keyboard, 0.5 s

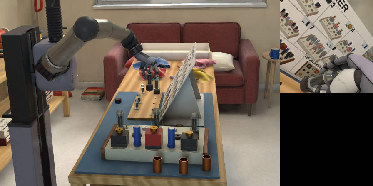R 25 538 1835, 0 100 0, 93 0 -37, 23, tips 13 22 104, 20 57 105, 5 58 105, -8 36 47. Base. Camera 718, -1 31 95, 100 3 0

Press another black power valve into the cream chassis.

> a19 s116 e8 x15
